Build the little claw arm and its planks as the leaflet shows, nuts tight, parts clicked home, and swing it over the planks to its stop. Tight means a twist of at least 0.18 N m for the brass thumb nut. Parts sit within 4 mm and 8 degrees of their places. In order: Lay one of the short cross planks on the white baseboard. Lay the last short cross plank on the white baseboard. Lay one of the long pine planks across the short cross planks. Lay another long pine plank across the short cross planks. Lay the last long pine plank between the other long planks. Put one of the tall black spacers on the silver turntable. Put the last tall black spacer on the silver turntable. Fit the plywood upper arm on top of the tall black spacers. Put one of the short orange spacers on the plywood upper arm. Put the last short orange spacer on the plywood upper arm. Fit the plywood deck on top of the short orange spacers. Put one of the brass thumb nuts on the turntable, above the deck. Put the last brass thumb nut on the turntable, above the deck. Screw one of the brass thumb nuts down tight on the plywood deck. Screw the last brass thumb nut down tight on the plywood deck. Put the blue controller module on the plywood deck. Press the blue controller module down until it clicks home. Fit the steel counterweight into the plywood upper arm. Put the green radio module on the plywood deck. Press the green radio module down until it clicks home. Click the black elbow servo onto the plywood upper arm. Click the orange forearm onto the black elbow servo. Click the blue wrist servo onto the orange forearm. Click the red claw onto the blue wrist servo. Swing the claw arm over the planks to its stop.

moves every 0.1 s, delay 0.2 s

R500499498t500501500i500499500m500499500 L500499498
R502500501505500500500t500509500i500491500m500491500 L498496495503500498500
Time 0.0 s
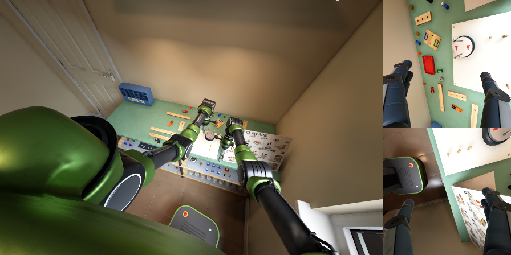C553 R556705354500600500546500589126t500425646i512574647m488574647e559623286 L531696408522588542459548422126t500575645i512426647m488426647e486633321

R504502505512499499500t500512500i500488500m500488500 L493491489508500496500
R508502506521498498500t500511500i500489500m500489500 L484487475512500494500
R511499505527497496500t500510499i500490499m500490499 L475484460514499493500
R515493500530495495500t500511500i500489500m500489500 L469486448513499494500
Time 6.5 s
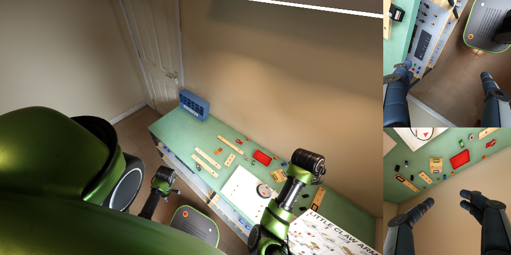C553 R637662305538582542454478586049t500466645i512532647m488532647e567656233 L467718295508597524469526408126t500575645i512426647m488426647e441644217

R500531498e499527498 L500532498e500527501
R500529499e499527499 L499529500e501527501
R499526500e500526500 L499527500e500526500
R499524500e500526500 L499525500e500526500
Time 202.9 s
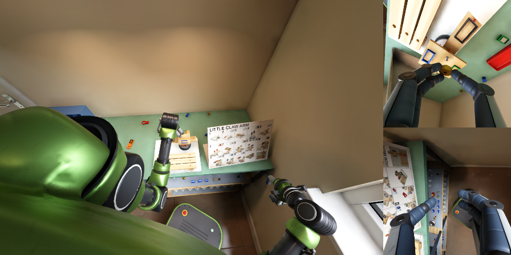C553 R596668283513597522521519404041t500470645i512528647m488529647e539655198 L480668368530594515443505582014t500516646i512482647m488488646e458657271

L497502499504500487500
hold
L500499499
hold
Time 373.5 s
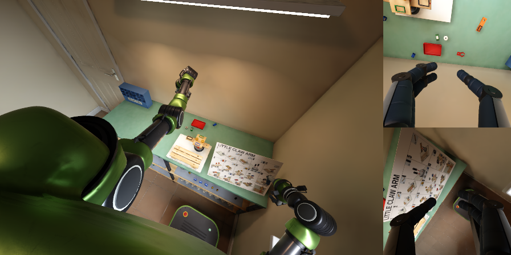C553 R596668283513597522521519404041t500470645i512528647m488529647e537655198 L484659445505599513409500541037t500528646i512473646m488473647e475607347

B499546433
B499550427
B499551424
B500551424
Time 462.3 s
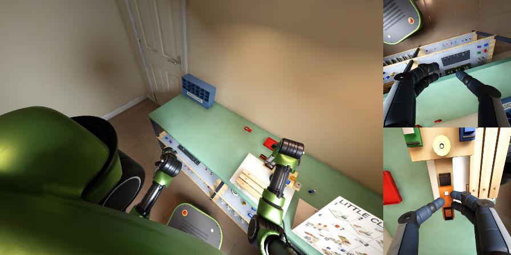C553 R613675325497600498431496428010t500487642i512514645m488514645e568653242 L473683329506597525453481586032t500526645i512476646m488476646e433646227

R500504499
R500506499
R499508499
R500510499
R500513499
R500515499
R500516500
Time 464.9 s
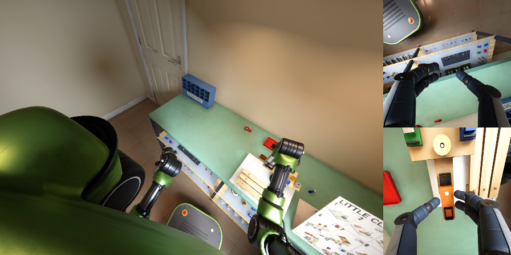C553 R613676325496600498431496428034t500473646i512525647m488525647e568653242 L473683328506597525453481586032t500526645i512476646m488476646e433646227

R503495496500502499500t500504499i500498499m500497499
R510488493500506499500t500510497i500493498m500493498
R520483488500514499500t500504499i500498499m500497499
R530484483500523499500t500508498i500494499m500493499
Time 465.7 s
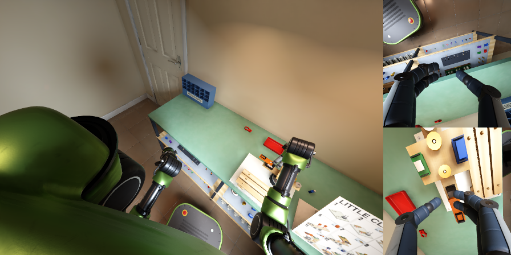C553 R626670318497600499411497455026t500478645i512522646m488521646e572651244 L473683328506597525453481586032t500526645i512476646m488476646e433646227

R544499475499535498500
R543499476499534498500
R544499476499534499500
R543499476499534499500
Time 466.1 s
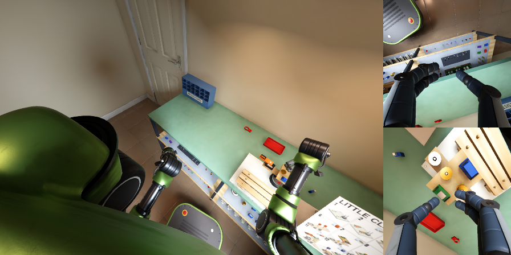C553 R642670310498600499400498495029t500476645i512523646m488523647e578649246 L473683328506597525453481586032t500526645i512476646m488476646e433646227

R543499475499535499500
R543499476499535498500
R543500476499534498500
R543501476499534498500
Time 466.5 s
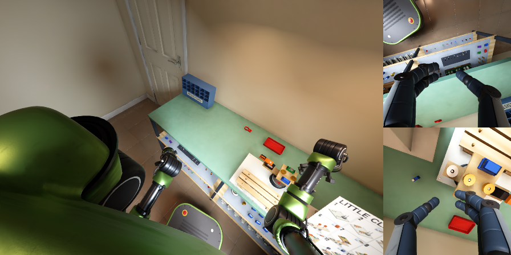C553 R657670302498600499407499535029t500476645i512523646m488523647e587645249 L473683328506597525453481586032t500526645i512476646m488476646e433646227

R542506477500534499500
R540513478500535499500
R535523480500535499500
R528533484500534499500
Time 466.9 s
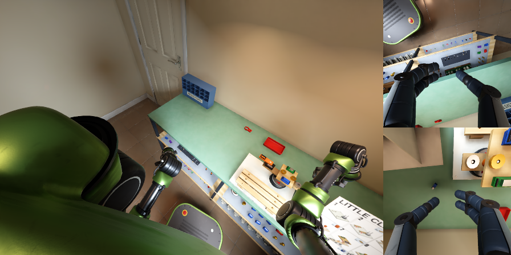C553 R671672294499600499429500570029t500476645i512523646m488523647e597639252 L473683328506597525453481586032t500526645i512476646m488476646e433646227

R519540489500534499500
R511545493500534499500
R505544496500531499500
R501539497500525499500
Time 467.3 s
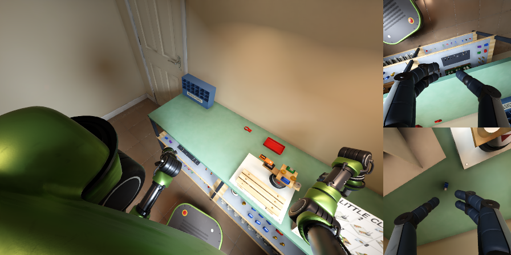C553 R680685290499600500462500593029t500476645i512523646m488523647e605633254 L473683328506597525453481586032t500526645i512476646m488476646e432646227

R499529499500517499500
hold
R499506500
R499500500
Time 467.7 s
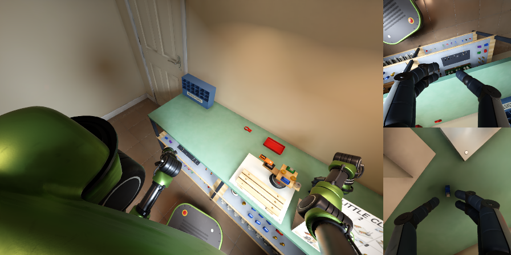C553 R680697289500600499486501599029t500476645i512523646m488523647e609628256 L473683328506597525453481586032t500526645i512476646m488476646e432646226

hold
R499498500500500500500
hold
hold
R499509499
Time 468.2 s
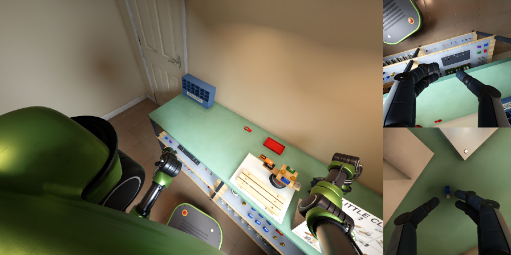C553 R680697289500600499486501599029t500476645i512523646m488523647e609628256 L473683328506597525453481586032t500526645i512476646m488476646e432646226

R498518499501499500500
R498522499
R499520500
R499515500
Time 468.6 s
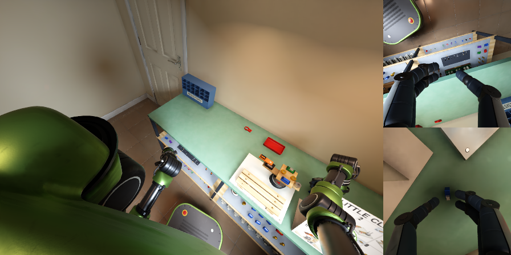C553 R680702289500600500486500599029t500476645i512523646m488523647e610627256 L473683328506597525453481586032t500526645i512476646m488476646e432646226

R499512500
hold
R499503499
R499500499
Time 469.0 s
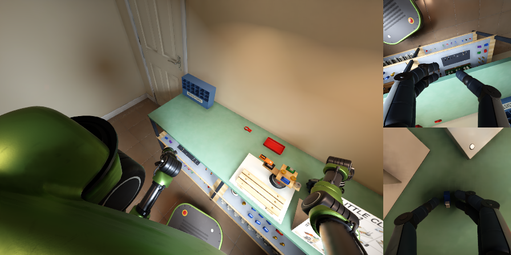C553 R680707290500600500486500599029t500476645i512523646m488523647e612625257 L473683328506597525453481586032t500526645i512476646m488476646e432646226

Rt500504500i500496500m500496500
Rm500495500
Rt500504500i500495500m500495500
Rt500504500i500495500m500495500
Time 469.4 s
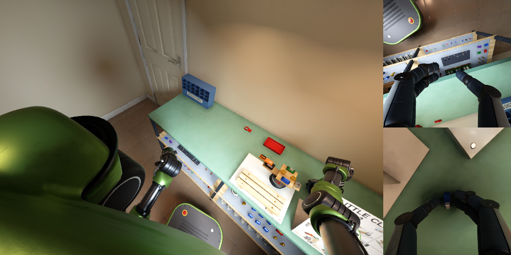C553 R680707290500600500485500599024t500479645i512521646m488520647e612625257 L473683328506597525453481586032t500526645i512476646m488476646e432646226

Rt500504500i500496500m500495500
Rt500504500i500495500m500495500
Rt500504500i500495500m500495500
Rt500504500i500495500m500495500
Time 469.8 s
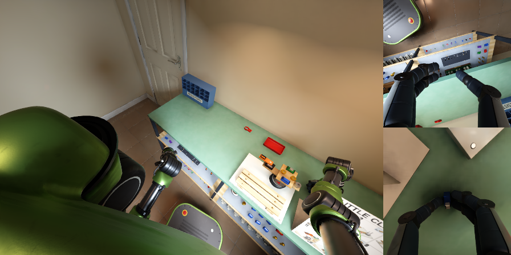C553 R680707289500600500485500599015t500483645i512516646m488515647e612625257 L473683328506597525453481586032t500526645i512476646m488476646e432646226

Rt500504500i500495500m500495500
Rt500501500i500499500m500499500
Rt500503499i500498499m500497499
Rt500505497i500496498m500496497
hold
Rt500506498i500495498m500495498
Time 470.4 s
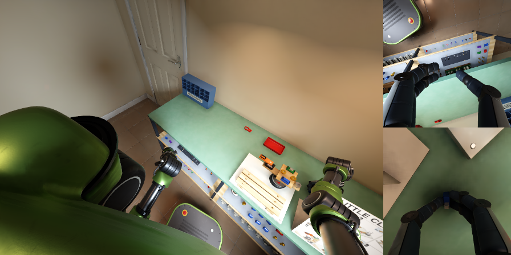C553 R680707290500600500485500599009t500486646i512512647m488511647e612625257 L473683328506597525453481586032t500526645i512476646m488476646e432646226

hold
hold
hold
hold
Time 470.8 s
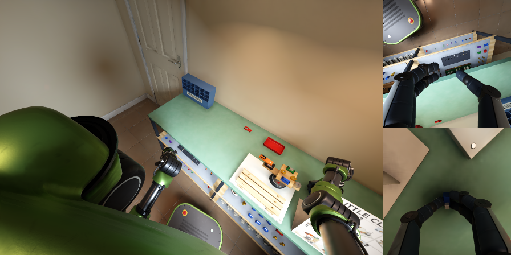C553 R680707289500600500485500599008t500486645i512512646m488511647e612625257 L473683328506597525453481586032t500526645i512476646m488476646e432646226

hold
R498498500
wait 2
R499499499
hold
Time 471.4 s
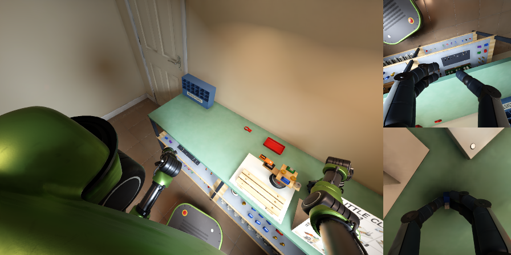C553 R680707290500600500485500599008t500486645i512512646m488511647e611625257 L473683328506597525453481586032t500526645i512476646m488476646e432646226

R499497499
R499486499500497499500
R499473500500493499500
R499463500500487500500
R498458500500482500500
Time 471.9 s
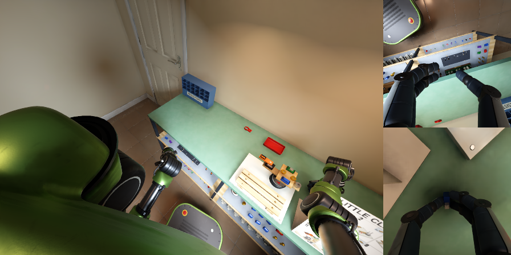C553 R680703289500600500482500598008t500486645i512512646m488511647e609628256 L473683328506597525453481586032t500526645i512476646m488476646e432646226

R498457499500478500500
R498457499500477500500
R499457499500477500500
R499457499500477500500
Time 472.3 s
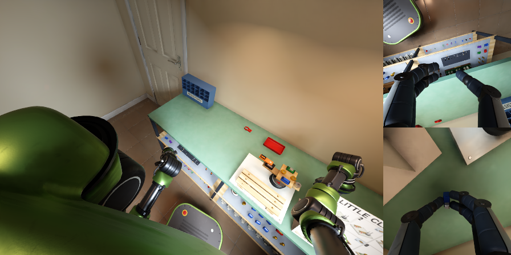C553 R680691290500600500463500593008t500486645i512512646m488511647e605633254 L473683328506597525453481586032t500526645i512476646m488476646e432646227

R496457501500477500500
R492459503499477500500
R485462507499477500500
R479466511500477500500
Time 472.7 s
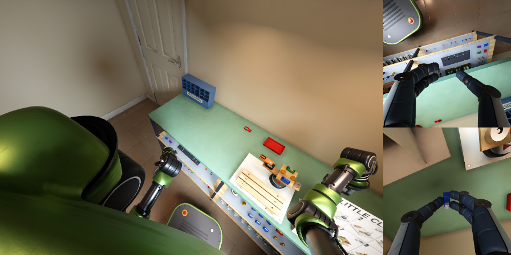C553 R679675290500600500436500577008t500486645i512512646m488511647e601637251 L473683328506597525453481586032t500526645i512476646m488476646e432646227

R472473514500477500500
R468479517500477500500
R465485518500477500500
R464489519500477500500
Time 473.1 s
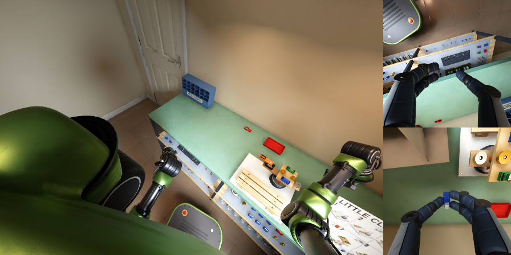C553 R671665295500600500418500557008t500486645i512512646m488511647e596640251 L473683328506597525453481586032t500526645i512476646m488476646e433646227

R462493519500477500500
R462496520500477500500
R462498520500476500500
R463499520500477500500
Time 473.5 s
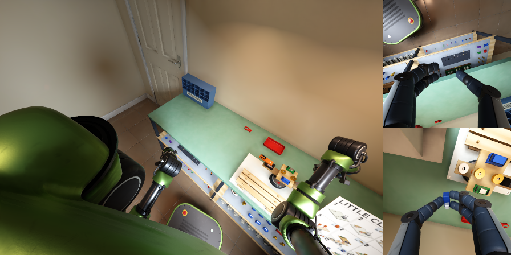C553 R658662301501600500405501532008t500486645i512512646m488511647e588644250 L473683328506597525453481586032t500526645i512476646m488476646e433646227

R462499520500477500500
R462499520500477500500
R462499520500477501500
R463500519500477501500
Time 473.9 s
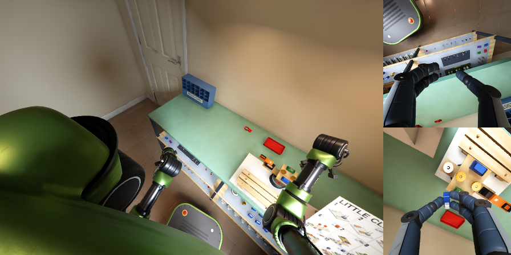C553 R646662309501600500400501505008t500486645i512512646m488511647e581647249 L473683328506597525453481586032t500526645i512476646m488476646e433646227

R463500520500477501500
R462500520500477500500
R462499520501477500500
R462499519501477500500
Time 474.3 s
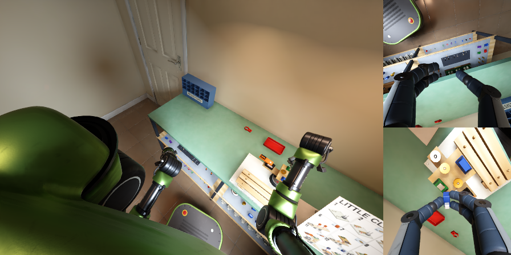C553 R633662316501600499403501477008t500486645i512512646m488511647e576649248 L473683328506597525453481586032t500526645i512476646m488476646e433646227

R463499519500477500500
R463500520500476500500
R463501520500477501500
R464501519500477501500
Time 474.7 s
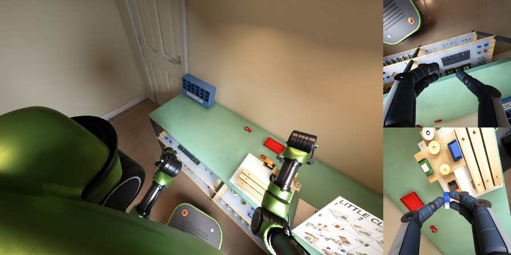C553 R620662323501600499413501451008t500486645i512512646m488511647e571650248 L473683328506597525453481586032t500526645i512476646m488476646e433646227

R469504516500481501500
R475507512500486500500
R485507507501492500500
hold
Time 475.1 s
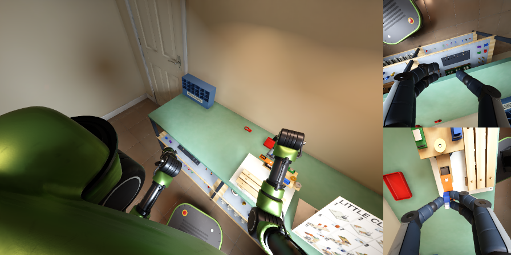C553 R609663329501600499427500432008t500486645i512512646m488511647e568651248 L473683328506597525453481586032t500526645i512476646m488476646e433646227

hold
hold
hold
hold
hold
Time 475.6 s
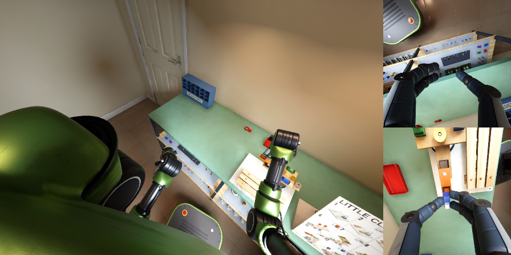C553 R607664330501600500429501430008t500486645i512512646m488511647e567651247 L473683328506597525453481586032t500526645i512476646m488476646e433646227

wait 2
R500502500498496501500
R500505500496493502500
R500507500496493502500
R500507500
R500507499
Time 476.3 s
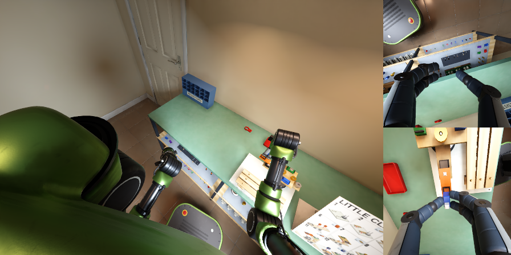C553 R607665330500600498431499427008t500486645i512512646m488511647e568651248 L473683328506597525453481586032t500526645i512476646m488476646e433646227

R500506499
R499507499
R499506499
hold
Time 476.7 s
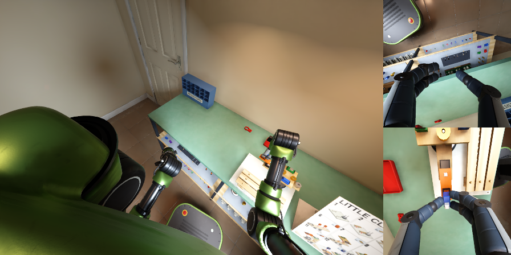C553 R607668330499600496434496425008t500486645i512512646m488511647e568651247 L473683328506597525453481586032t500526645i512476646m488476646e433646226

R500502499
hold
hold
hold
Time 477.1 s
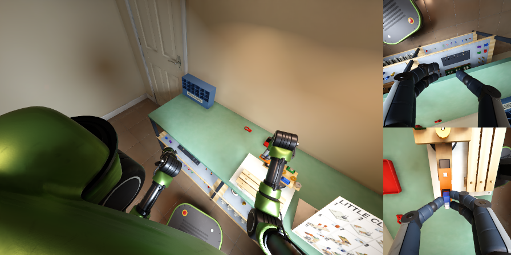C553 R607670330499600496434496425008t500486645i512512646m488511647e568651247 L473683328506597525453481586032t500526645i512476646m488476646e433646227

hold
R499500500500500499500
R499502500500500498500
R499503500
R499504499
R499504499
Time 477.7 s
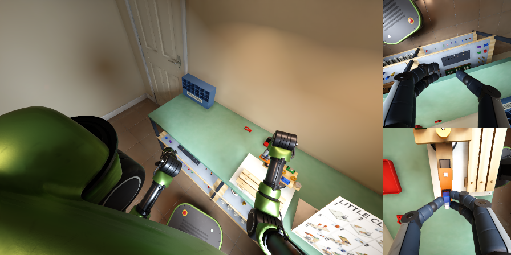C553 R607670330500600496434497425008t500486645i512512646m488511647e567651247 L473683328506597525453481586032t500526645i512476646m488476646e433646227

R499505499
R500505499
R500506499
hold
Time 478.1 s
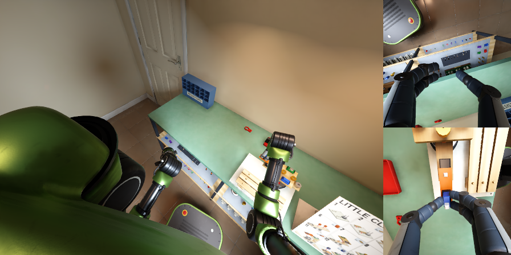C553 R607672330501600496434497425008t500486645i512512646m488511647e567651246 L473683328506597525453481586032t500526645i512476646m488476646e433646227

R500499499
R500499499
hold
hold
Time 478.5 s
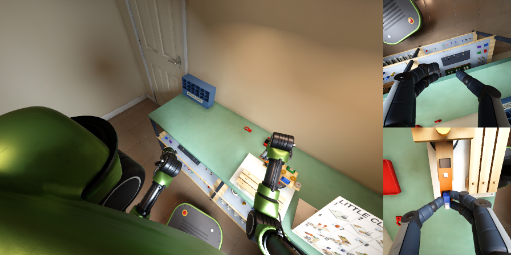C553 R607672330501600496434498425008t500487645i512512646m488511647e567652246 L473683329506597525453481586032t500526645i512476646m488476646e433646227

hold
hold
hold
Rt500512495i500490496m500490496
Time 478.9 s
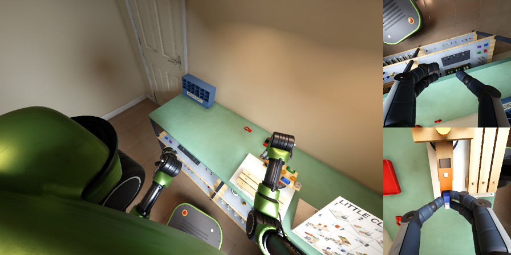C553 R607672330501600496434497425008t500487645i512512646m488511647e567651246 L473683328506597525453481586032t500526645i512476646m488476646e433646227

R500501499t500521490i500483493m500483493
R500502499499500501500t500526486i500479490m500479490
Ri500479490m500479490
R499503499i500479490
R499504499500500500500
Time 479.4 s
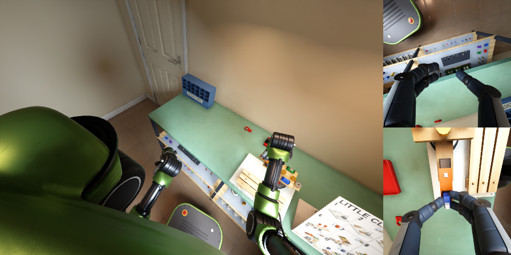C553 R607672330500600495434497425006t500488644i512511646m488511646e567651246 L473683328506597525453481586032t500526645i512476646m488476646e433646227

R499506499t500524487
R500508499
R500510499
R500512499
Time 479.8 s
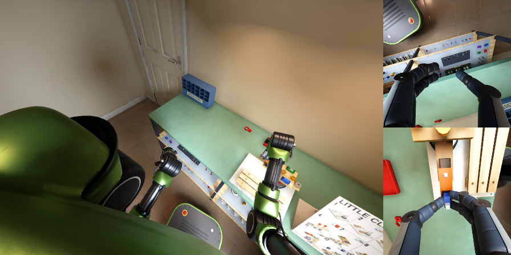C553 R607673331500600495434497425005t500488644i512511646m488511646e567651246 L473683329506597525453481586032t500526645i512476646m488476646e433646227

R500513499
R500515499
R500500499
hold
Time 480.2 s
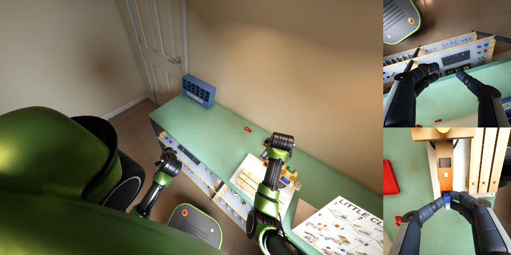C553 R608673331501600496434497425005t500489644i512511646m488511646e568651247 L473683329507597525453481586032t500526645i512476646m488476646e434646227

hold
hold
R500501499
hold
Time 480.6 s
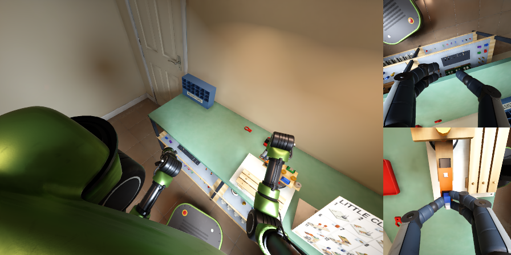C553 R607673330500600495434496425005t500489644i512512646m488511646e567651246 L473683328506597525453481586032t500526645i512476646m488476646e433646227

R499499499
hold
hold
hold
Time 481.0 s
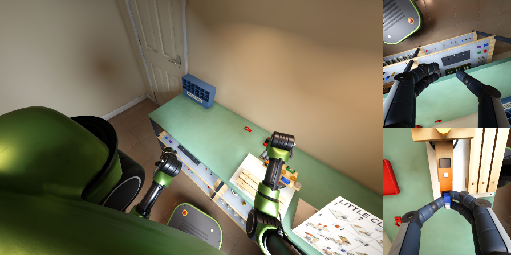C553 R607673330500600495434496425006t500488644i512511646m488511646e567651246 L473683329506597525453481586032t500526645i512476646m488476646e433646227

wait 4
Rt500517492i500485494m500485494
Rt500505498i500495499m500495499
Rt500499500i500501500m500501500
Rt500498500i500502500m500502500
R500500499t500497500i500503500m500503500
Rt500496500i500505500m500505500
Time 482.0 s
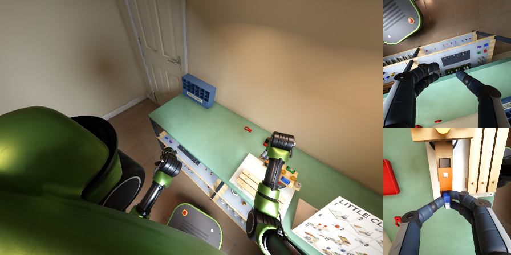C553 R607673330500600495434496425010t500486645i512513647m488512647e567651246 L473683328506597525453481586032t500526645i512476646m488476646e433646227

Rt500494500i500505500m500506500
Rt500496501
hold
hold
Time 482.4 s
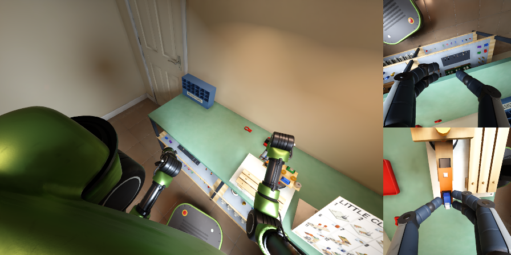C553 R607673330500600495434496425020t500481645i512518647m488518647e567651246 L473683328506597525453481586032t500526645i512476646m488476646e433646227

R500497499i500501500
R503487499
R510478498500501500500t500495500i500505500m500505500
R525475497500503500500t500489500i500511500m500511500
R539479496500506500500
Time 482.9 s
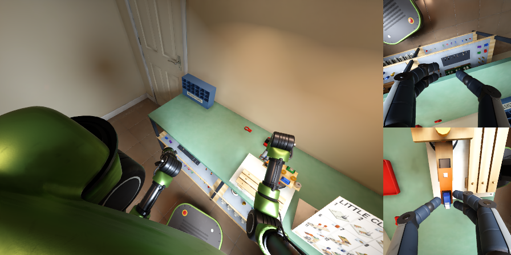C553 R608671330500600495434496425022t500480646i512519647m488519647e568651247 L473683328506597525453481586032t500526645i512476646m488476646e433646227

R549486495500508499500
R552492494500508499500
R546496494500507499500
R536498495500506499500
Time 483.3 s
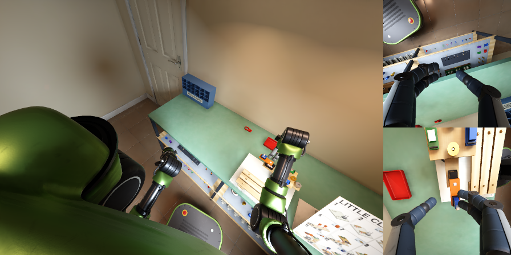C553 R621664329500600495429497430043t500470646i512529647m488529647e575648252 L473683328506597525453481586032t500526645i512476646m488476646e433646226

R521499497
hold
hold
hold
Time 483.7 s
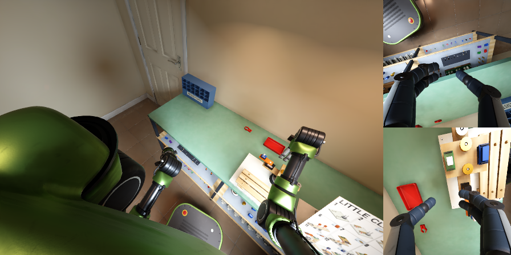C553 R632664328500600495424497435044t500469646i512530647m488530647e579646253 L473683328506597525453481586032t500526645i512476646m488476646e433646226

hold
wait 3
B501501501
R498499499 B505508509
R498499500 B513520522
